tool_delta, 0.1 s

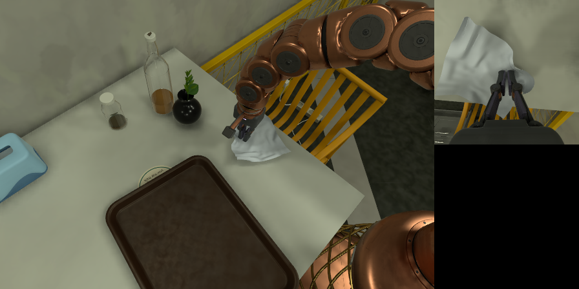R 107 702 457, 0 100 -1, -81 1 58, 4. Camera 718, 3 86 52, 100 -4 0

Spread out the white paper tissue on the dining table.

R501502502499500500503
